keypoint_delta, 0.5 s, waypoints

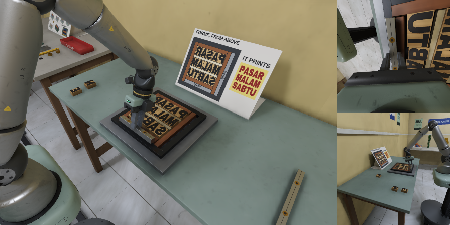R -127 519 529, -23 94 -25, 63 34 69, 20. Base. Camera 587, -1 66 75, 100 1 0

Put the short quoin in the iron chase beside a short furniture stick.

R502504505516509519503498505
